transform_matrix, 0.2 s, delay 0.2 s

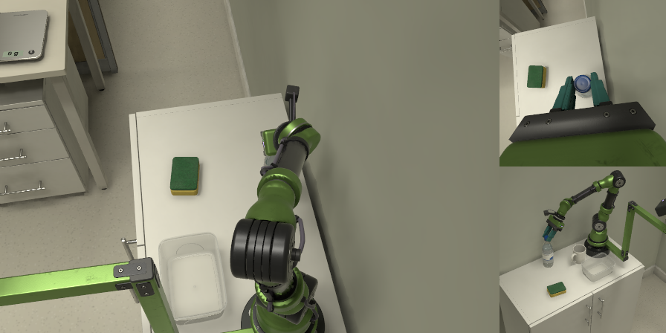R 333 -55 1011, 60 0 -80, 1 -100 0, 31. Camera -350 119 1939, 56 -9 -82, -17 -99 -1
matrix: 0.796 0.013 0.605 0.333 0.012 -1.000 0.004 -0.055 0.605 0.004 -0.797 1.011; gripper: 0.031

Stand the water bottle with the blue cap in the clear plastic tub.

matrix: 0.796 0.013 0.605 0.333 0.014 -1.000 0.004 -0.055 0.605 0.005 -0.796 1.014; gripper: 0.016
